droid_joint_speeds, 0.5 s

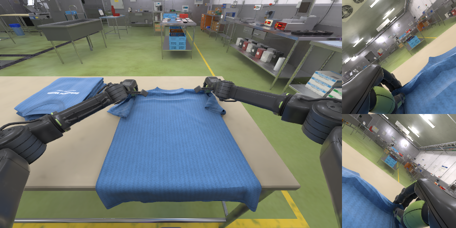R joints 94 32 -105 71 -149 37 -102, 750 -198 828, 51 0 -86, 86 0 51, 0, tips 16 46 121, 23 59 126, 4 57 125, -13 52 122, -28 54 110. L joints 77 36 -76 81 23 -50 63, 721 193 827, 50 0 -86, -86 0 -50, 0, tips 17 -46 121, 19 -62 126, 5 -57 125, -12 -53 122, -28 -56 109. Torso joints 223. Base. Head 0 40. Camera 108 0 1202, 76 0 -64, 0 -100 0

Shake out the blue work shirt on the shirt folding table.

[-0.07, -0.22, -0.02, -0.56, 0.13, -0.32, -0.17, 1.00, 0.000, 0.000, 0.000, 0.000, 0.000, 0.000, 0.000, 0.000, 0.000, 0.000, 0.000, 0.000, 0.000, 0.000, 0.000, 0.03, -0.30, 0.02, -0.57, 0.00, 0.28, -0.13, 1.00, 0.000, 0.000, 0.000, 0.000, 0.000, 0.000, 0.000, 0.000, 0.000, 0.000, 0.000, 0.000, 0.000, 0.000, 0.000, 0.000, 0.000, 0.000, 0.000, 0.00, 0.00]
